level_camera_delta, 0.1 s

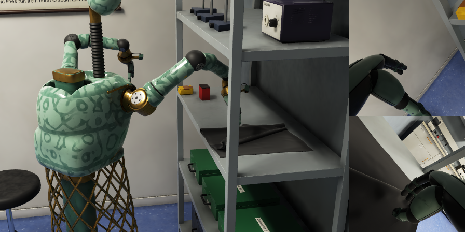R 212 609 1544, -7 100 -5, 12 -4 -99, 26, tips 13 20 105, 17 58 105, 3 59 105. L -212 547 2021, 0 100 0, -2 0 -100, 81, tips 13 10 103, 18 -89 104, 3 -89 105. Camera 665, 0 34 94, 100 1 0

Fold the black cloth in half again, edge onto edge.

R515498532503482498499t499500500i500500500m500499500 L500500500500500500500
